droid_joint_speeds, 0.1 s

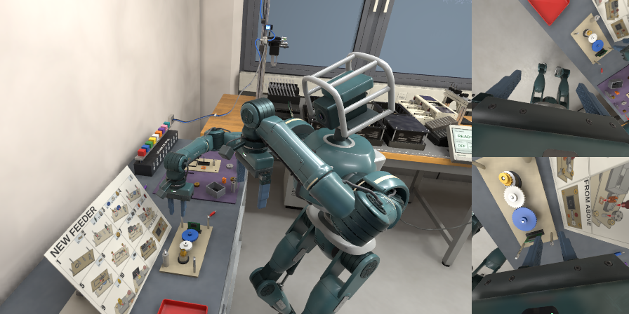R joints 80 37 -74 86 -99 99 -8, 525 -198 112, 1 0 -100, 81 -58 0, 33. L joints 117 27 -76 89 -64 115 -109, 403 105 381, 0 0 -100, 0 -100 0, 110. Torso joints 363. Base. Camera 721 656 824, -39 -79 -48, -91 41 5

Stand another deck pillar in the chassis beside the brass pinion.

[-0.12, 0.72, 0.10, 0.57, 0.10, -0.03, -0.07, 0.70, 0.00, -0.01, 0.00, 0.00, 0.00, 0.00, 0.01, 0.00, 0.000, 0.000, 0.000, 0.00]
